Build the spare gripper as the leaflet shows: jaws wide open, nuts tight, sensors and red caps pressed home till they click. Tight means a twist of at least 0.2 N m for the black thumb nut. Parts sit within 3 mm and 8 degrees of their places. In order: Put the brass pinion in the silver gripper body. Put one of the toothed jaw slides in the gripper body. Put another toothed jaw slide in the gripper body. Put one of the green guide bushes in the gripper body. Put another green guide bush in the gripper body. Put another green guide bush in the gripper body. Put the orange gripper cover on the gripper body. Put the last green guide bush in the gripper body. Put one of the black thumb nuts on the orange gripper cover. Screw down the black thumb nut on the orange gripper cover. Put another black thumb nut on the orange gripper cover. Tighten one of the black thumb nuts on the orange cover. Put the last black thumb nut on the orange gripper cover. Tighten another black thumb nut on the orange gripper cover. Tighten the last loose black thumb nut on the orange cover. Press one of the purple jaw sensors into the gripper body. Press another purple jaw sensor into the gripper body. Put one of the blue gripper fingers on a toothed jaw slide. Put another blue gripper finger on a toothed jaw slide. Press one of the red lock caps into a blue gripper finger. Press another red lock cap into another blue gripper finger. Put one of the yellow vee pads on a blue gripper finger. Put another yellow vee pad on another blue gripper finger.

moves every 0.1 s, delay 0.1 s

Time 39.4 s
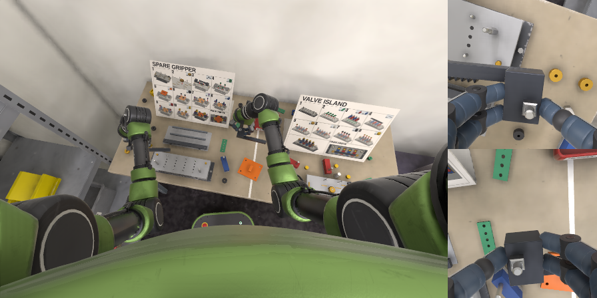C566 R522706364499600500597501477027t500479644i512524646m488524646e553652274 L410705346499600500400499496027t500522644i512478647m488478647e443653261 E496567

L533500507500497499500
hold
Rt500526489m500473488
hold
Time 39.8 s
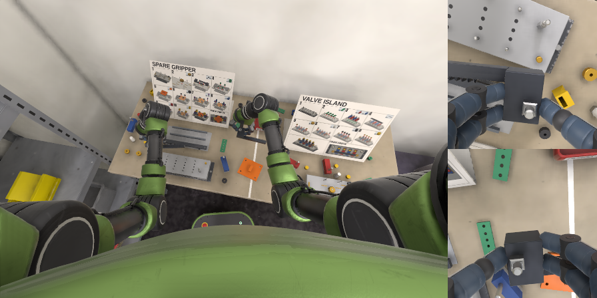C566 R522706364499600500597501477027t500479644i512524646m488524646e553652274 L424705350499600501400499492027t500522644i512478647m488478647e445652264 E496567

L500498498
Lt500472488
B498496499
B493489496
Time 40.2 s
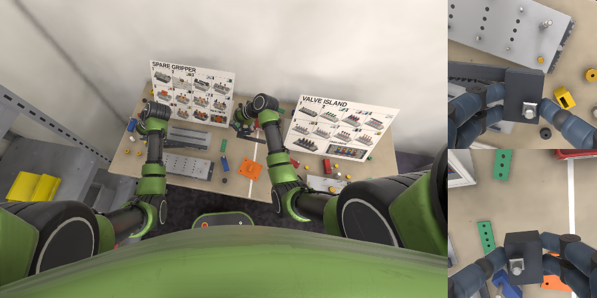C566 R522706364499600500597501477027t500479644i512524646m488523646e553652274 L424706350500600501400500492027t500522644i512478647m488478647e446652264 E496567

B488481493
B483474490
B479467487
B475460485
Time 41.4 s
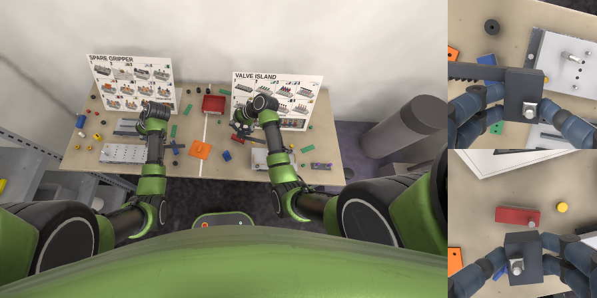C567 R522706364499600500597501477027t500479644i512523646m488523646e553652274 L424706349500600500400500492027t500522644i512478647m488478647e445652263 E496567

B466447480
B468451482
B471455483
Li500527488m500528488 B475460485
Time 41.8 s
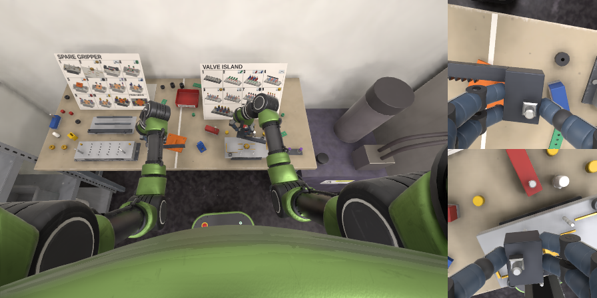C566 R522706364499600500597501477027t500479644i512523646m488523646e552652275 L423705350499600501400499492027t500522644i512478647m488478647e444652264 E496567

B479466487
B483474490
B487481493
B492488496
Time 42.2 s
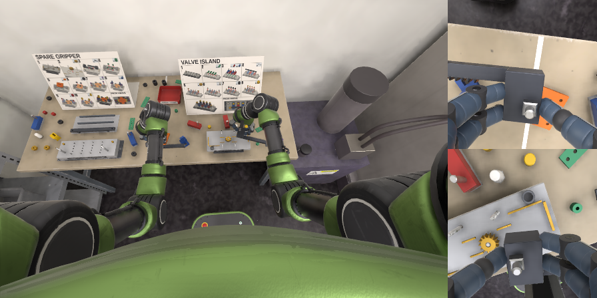C566 R521706365499600500597501477027t500479644i512523646m488523646e552652275 L423705350499600501400499492027t500522644i512478647m488478647e445652264 E496567

hold
hold
hold
hold
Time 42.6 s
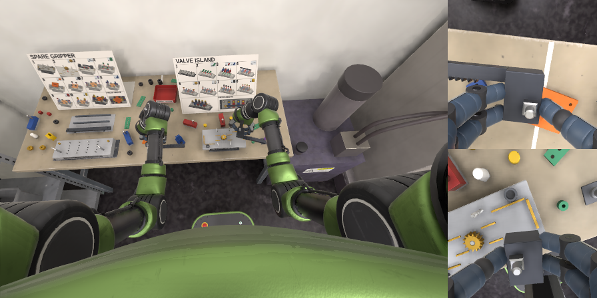C566 R522706365499600500597501477027t500479644i512523646m488523646e552652275 L423705350499600501400500492027t500522644i512478647m488478647e445652265 E496567

hold
hold
R503497498502485500500 L502496498
R502497498504469500500 L501497499500500500500
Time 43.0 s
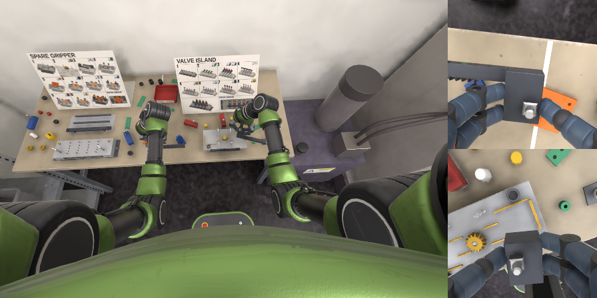C566 R522706364499600500597501477027t500479644i512523646m488523646e553652274 L424706349500600500400500492027t500522644i512478647m488478647e446652264 E496567

R502497499507458500500
R501498499509455500500
R501499498512455500500
R502498497514456499500t500526489i500472488m500473487 L500497498
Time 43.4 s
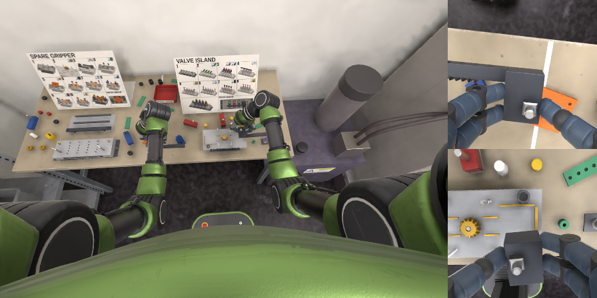C566 R523706364497600507598501520027t500479644i512523646m488523646e553651277 L424705350499600500400499492027t500522644i512478647m488478647e446652264 E496567

R502498496517458497500
R502499496519459496500
R501499497520459494500
R501500497521460492500
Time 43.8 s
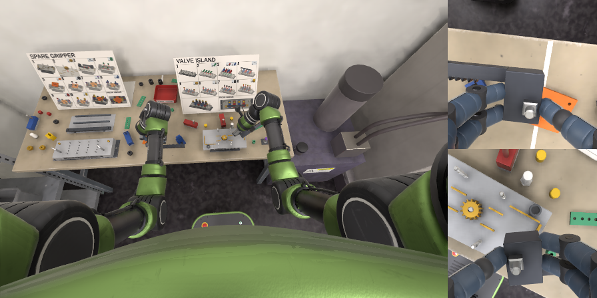C566 R523706364491597524575490565027t500478645i512523646m488523646e553651276 L424705349499600501400499492027t500522644i512478647m488478647e445652264 E496567

R501500497519460489500 Lt500473489i500527487
R502500497517460487500
R501499498514459484500
R500499498511459482500
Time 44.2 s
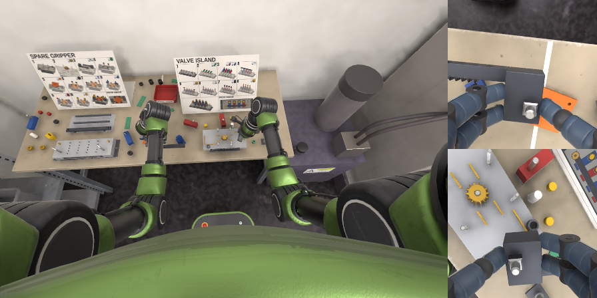C566 R524707364486590541534466588027t500478645i512523646m488523646e553652271 L424705350499600500400499492027t500523644i512478646m488478647e446652264 E496567

R500499499510459480500
R500500498509459480500
R500500499508459480500
R500500498506460479500
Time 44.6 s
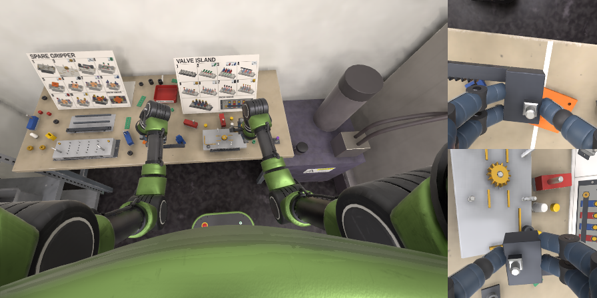C566 R524708364484588544480453586027t500478645i512523646m488522645e552652271 L424705350499600500400499492027t500523644i512478646m488478647e446652264 E496567

R500499498505460479500
R500499498504459479500
R501499499503459480500
R501500499501458480500
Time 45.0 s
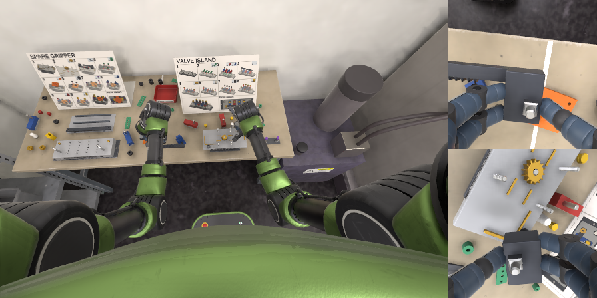C566 R524708364484590541426462556027t500478645i512523646m488522645e550652270 L424705350499600501400499492027t500523644i512478646m488478647e446652264 E496567

R501499499499458480500
R500499499496459481500
R500500500489465484500
R500502501482472487500
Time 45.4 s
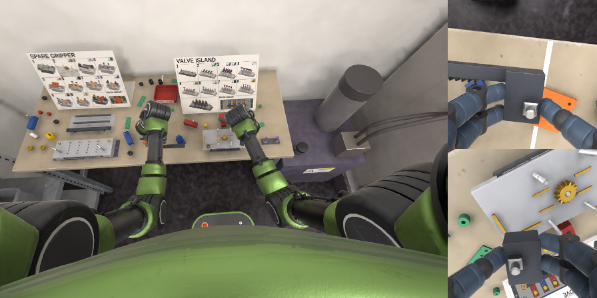C566 R524709364487594533404480517027t500478645i512523646m488522645e549652269 L424705350499600501400499492027t500523644i512478646m488478647e446652264 E496567

R500510502479483490500
R500517501480492493500
R500515500487498496500
hold
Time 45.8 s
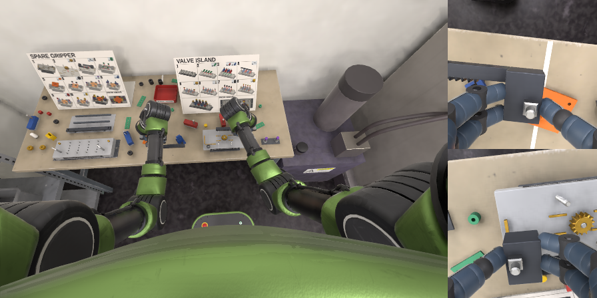C566 R524713365495600508400495494027t500478645i512523646m488522645e544649280 L424705350499600501400499492027t500523644i512478646m488478647e446652264 E496567

hold
hold
hold
R498505501503500500500
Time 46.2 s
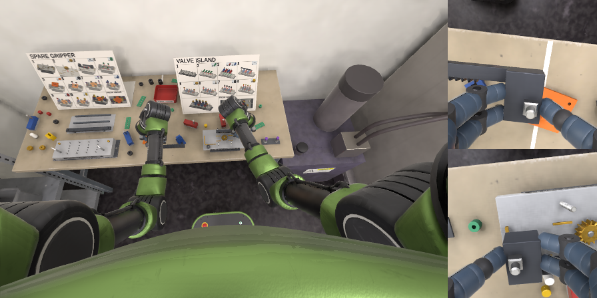C566 R524715364496600502400497495027t500478645i512523646m488522645e543648283 L424705349499600501400499492027t500523644i512478646m488478647e446652264 E496567

R496512503504500499500
R496515502
R498512500
R500509498
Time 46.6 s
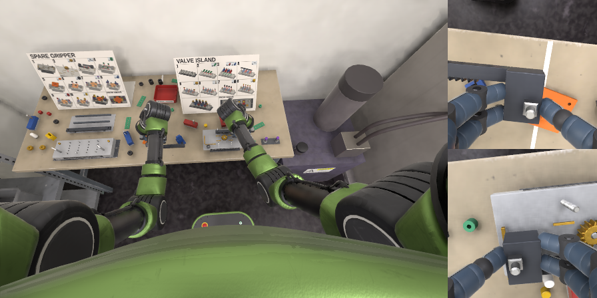C566 R523719365498600505400498494027t500478645i512523646m488522645e542648284 L424705350499600500400499492027t500523644i512478646m488478647e446652264 E496567

R501506498501500501500
R501504498
R501502498
R501501497
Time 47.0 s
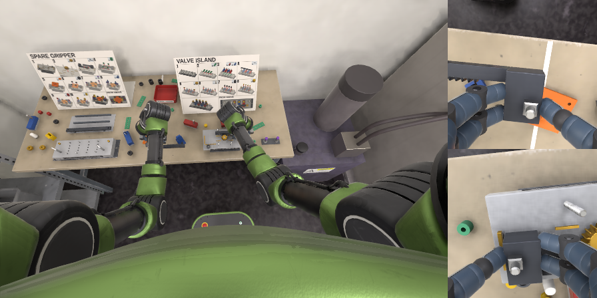C566 R523722365497600506400498495027t500478645i512523646m488522645e542648284 L424705350499600501400499492027t500523644i512478646m488478647e446652264 E496567

R501500496
R502500495
R502500494500499500500
R503499494
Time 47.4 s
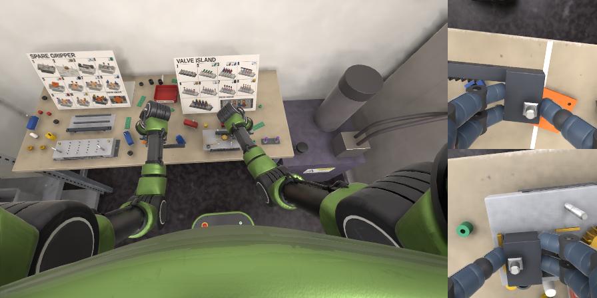C566 R523723365497600506400498495027t500478645i512523646m488522645e542648283 L424705350499600500400499492027t500523644i512478646m488478647e446652264 E496567

R503499495
R503499497499498501500
R503500500499498500500t500522492i500479493m500481493
Rt500508498i500493498m500493498
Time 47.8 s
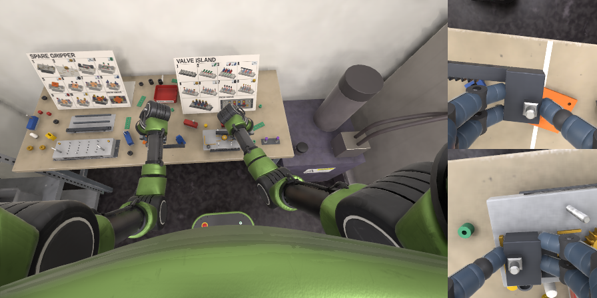C567 R523723364497600507400498494027t500478645i512523646m488522645e543648282 L424705349499600500400499492027t500523644i512478646m488478647e446652264 E496567

Rt500499500i500501500m500501500
Rt500498500i500502500m500502500
Rt500496500i500502500m500502500
Rt500496500i500503500m500503500
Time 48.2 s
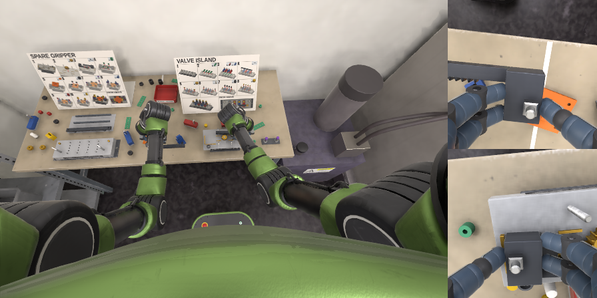C566 R524723365498600506400498493032t500476645i512526647m488525645e543648283 L424705350499600501400499492027t500523644i512478646m488478647e446652264 E496567

hold
hold
hold
Lt500473490i500528487
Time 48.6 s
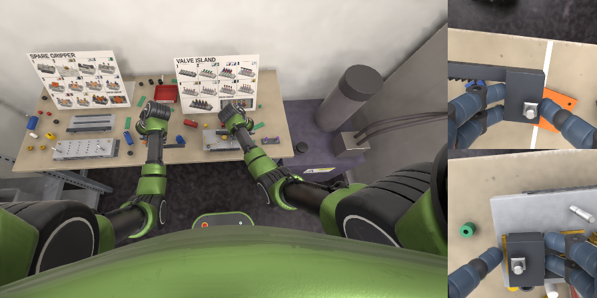C566 R524723365497600506400498493039t500472645i512529647m488527645e543648283 L424705350499600501400499492027t500523644i512478646m488478647e446652264 E496567

hold
Rm500498500
Rt500498500m500499500
Rm500500501 Lt500471488i500526487
